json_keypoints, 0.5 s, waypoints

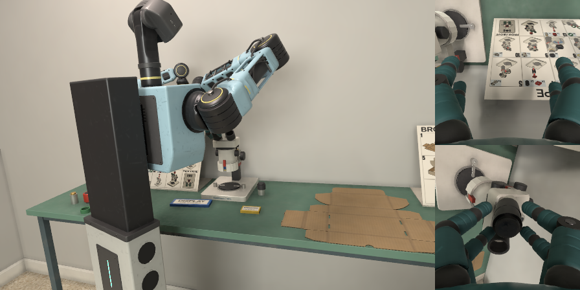R 421 84 1064, 55 20 -81, 65 51 57, 34, tips 19 -26 131, 19 25 131, -19 25 131, -19 -25 131. L 438 265 1099, 0 0 -100, -33 94 0, 112, tips 18 66 131, 19 -66 131, -19 -66 132, -19 66 131. Base. Camera -534 -733 1262, 75 63 -20, 63 -77 -7
{"right": {"points": [354.5, 59.8, 1160.8, 403.3, 70.0, 1048.3, 438.6, 97.5, 1079.3], "thumb": [18.7, -25.9, 130.9], "index": [18.6, 24.8, 130.7], "middle": [-18.6, 24.8, 130.8], "ring": [-18.6, -24.7, 130.9]}, "left": {"points": [438.3, 265.3, 1219.4, 416.4, 327.2, 1099.4, 460.0, 203.0, 1099.5], "thumb": [18.4, 66.3, 131.1], "index": [18.6, -65.9, 130.7], "middle": [-18.6, -65.9, 131.6], "ring": [-18.6, 66.4, 131.2]}, "base": [0.0, 0.0, 0.000]}

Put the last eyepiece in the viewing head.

{"right": {"points": [341.8, 55.9, 1178.7, 390.7, 66.1, 1066.4, 425.8, 93.4, 1097.1], "thumb": [18.7, -24.9, 130.9], "index": [18.6, 25.3, 130.9], "middle": [-18.6, 25.0, 130.8], "ring": [-18.6, -25.2, 131.1]}, "left": {"points": [438.4, 265.3, 1219.4, 416.5, 327.4, 1099.4, 460.2, 203.1, 1099.4], "thumb": [18.4, 66.4, 131.3], "index": [18.6, -66.0, 130.7], "middle": [-18.6, -65.8, 131.6], "ring": [-18.6, 67.0, 131.1]}, "base": [0.0, -0.2, 0.000]}
